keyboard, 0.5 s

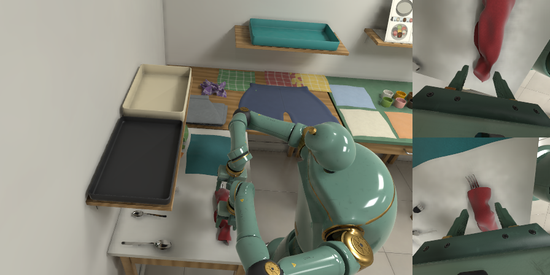R 134 961 728, -15 99 1, 99 15 -4, 60. L 127 964 561, -15 99 1, 99 15 -4, 56. Base. Camera 1028, 4 68 73, 100 -5 0

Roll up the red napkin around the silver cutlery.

R> a5 r10 w54 k1 l7 L> a8 r13 s23 l8
